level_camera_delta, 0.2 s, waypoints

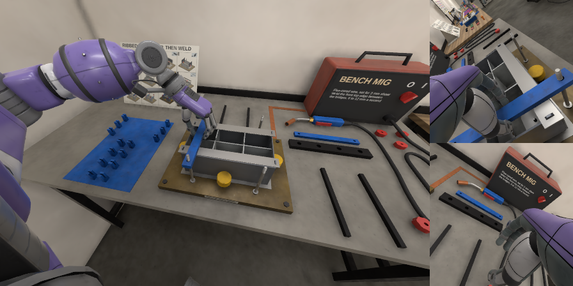R 470 231 141, -1 100 -1, 32 1 95, 42, tips 15 18 124, 23 75 126, 6 75 125, -10 40 66. L -49 305 344, 0 100 0, -98 0 20, 24, tips 15 -28 125, 25 -67 126, 7 -67 125, -10 -43 56. Base. Camera 435, 0 71 70, 100 0 0

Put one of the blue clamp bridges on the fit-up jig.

R542539516501507499498t500501500i500497500m500498500r499500500 L500482499500499500506t500505500i500496500m500495500r500500502 B500500500
